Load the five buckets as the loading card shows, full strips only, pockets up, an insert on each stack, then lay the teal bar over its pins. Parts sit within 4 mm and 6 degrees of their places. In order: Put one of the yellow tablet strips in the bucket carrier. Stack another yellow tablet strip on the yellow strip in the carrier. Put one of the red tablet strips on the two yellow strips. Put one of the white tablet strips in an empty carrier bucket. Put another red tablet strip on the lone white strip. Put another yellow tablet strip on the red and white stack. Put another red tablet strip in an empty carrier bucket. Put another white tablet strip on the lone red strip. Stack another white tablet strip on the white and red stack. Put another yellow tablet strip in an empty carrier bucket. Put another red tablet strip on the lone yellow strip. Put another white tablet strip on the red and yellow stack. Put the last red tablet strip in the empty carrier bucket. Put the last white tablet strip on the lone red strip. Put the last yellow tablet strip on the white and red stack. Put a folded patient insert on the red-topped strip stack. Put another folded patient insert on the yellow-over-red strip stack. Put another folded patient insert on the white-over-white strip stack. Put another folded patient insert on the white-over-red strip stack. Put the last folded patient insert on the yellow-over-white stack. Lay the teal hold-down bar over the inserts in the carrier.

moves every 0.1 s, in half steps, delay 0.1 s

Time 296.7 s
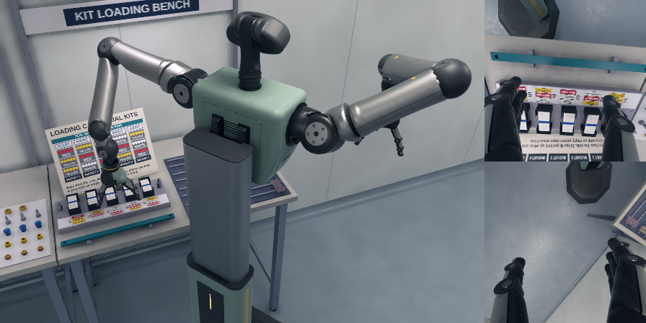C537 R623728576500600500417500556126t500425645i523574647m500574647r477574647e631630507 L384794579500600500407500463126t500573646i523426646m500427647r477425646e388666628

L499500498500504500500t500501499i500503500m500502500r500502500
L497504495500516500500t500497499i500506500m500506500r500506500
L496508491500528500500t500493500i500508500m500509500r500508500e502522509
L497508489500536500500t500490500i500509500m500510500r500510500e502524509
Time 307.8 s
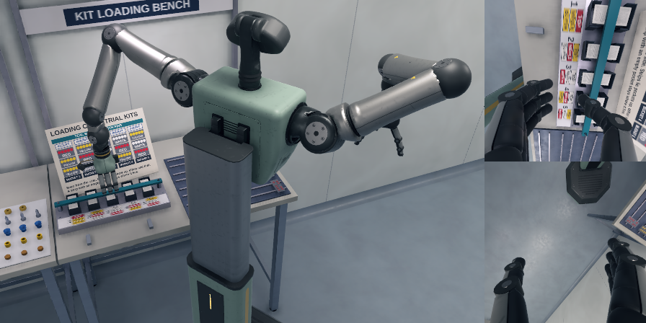C537 R623728576500600500417500556126t500425645i523574647m500574647r477574647e631629507 L374787590500600500464500593040t500530645i523472646m500472646r477472647e392655631

hold
hold
hold
hold
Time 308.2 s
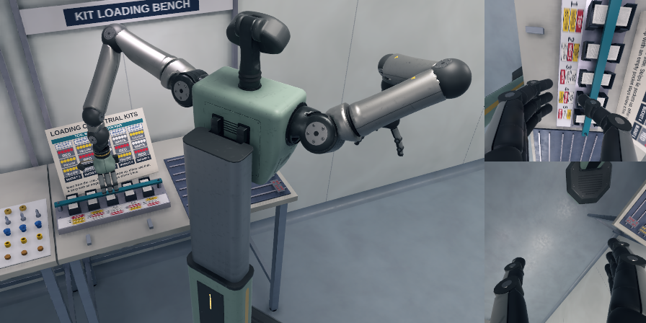C537 R623728576500600500417500556126t500425645i523574647m500574647r477574647e631630507 L374787590500600500464500593040t500530645i523472646m500472646r477472647e392655631

done
